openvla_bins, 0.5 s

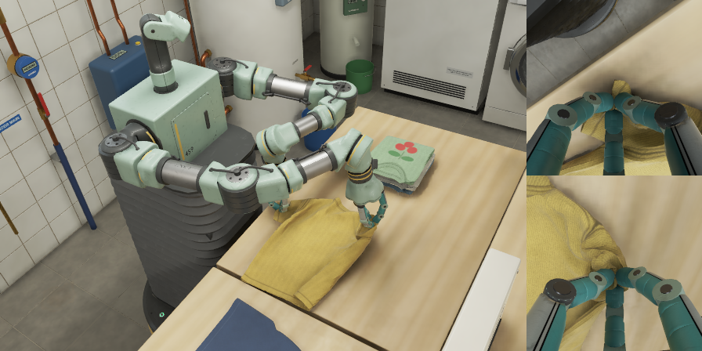R 281 114 1363, 29 75 59, 55 38 -75, 3, tips 0 -8 148, 8 5 148, -8 6 148. L 50 88 1546, 10 75 65, 62 -56 55, 3, tips 0 9 147, 7 -5 148, -9 -6 147. Base. Camera 1900, -9 -75 -65

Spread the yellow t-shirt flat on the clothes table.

150 154 130 124 139 115 8 128 128 128 128 128 128 128 128 128 128 128 128 128 128 128 0 128 128 128 128 128 128 128 128 128 128 128 128
